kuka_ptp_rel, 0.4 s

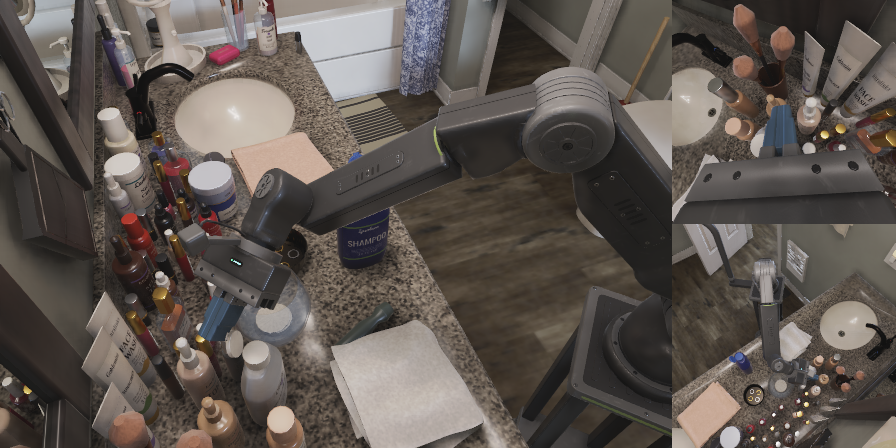R joints -13 40 90 -107 -57 -120, 517 281 201, 7 84 -54, 100 -8 0, 0. Camera 234 483 734, 32 -59 -74, -89 -46 -2

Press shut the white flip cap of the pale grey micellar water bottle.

PTP_REL {A1 0.30, A2 -4.49, A3 7.21, A4 1.53, A5 0.55, A6 -3.18}
